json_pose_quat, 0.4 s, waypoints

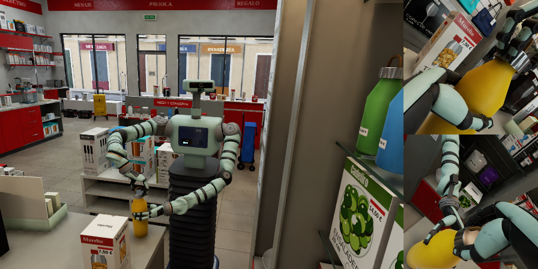R 549 -141 227, 0 -1 -100, 0 100 -1, 34, tips 14 16 104, 19 60 105, 4 65 105. L 552 -146 136, 0 -100 -1, -100 0 1, 59, tips 15 -7 105, 17 -80 106, 3 -77 105. Camera 1452 300 788, -95 -17 -27, -18 98 3
{"right": {"position": [0.549, -0.141, 0.227], "rotation": [0.001, 0.002, 1.000, -0.003], "gripper": 0.034, "thumb": [0.014, 0.016, 0.104], "index": [0.019, 0.060, 0.105], "middle": [0.004, 0.065, 0.105]}, "left": {"position": [0.552, -0.146, 0.136], "rotation": [0.499, 0.504, -0.500, 0.498], "gripper": 0.059, "thumb": [0.015, -0.007, 0.105], "index": [0.017, -0.080, 0.106], "middle": [0.003, -0.077, 0.105]}}

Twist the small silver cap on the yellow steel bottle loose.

{"right": {"position": [0.550, -0.139, 0.226], "rotation": [0.002, -0.227, 0.974, -0.001], "gripper": 0.021, "thumb": [0.011, 0.021, 0.105], "index": [0.019, 0.058, 0.105], "middle": [0.004, 0.065, 0.106]}, "left": {"position": [0.549, -0.148, 0.136], "rotation": [0.498, 0.500, -0.503, 0.499], "gripper": 0.044, "thumb": [0.012, -0.045, 0.096], "index": [0.017, -0.061, 0.108], "middle": [0.003, -0.061, 0.103]}}
